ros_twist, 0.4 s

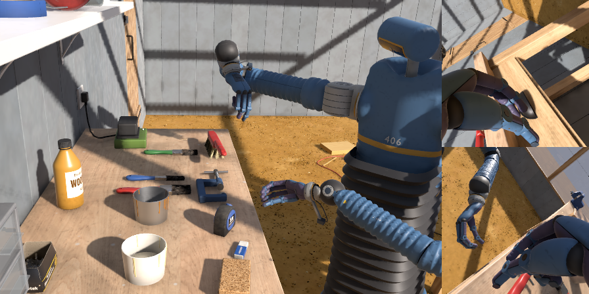R 439 -445 320, 0 0 -100, 42 91 0, 10, tips 17 24 144, 15 64 142, 6 35 81, -9 31 70. L 479 -287 49, 68 -67 -31, 70 71 0, 30, tips 15 -19 144, 23 -64 142, 6 -64 142, -10 -65 138. Camera 1623 431 742, -73 -59 -35, -64 77 3

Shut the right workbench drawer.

finished: true
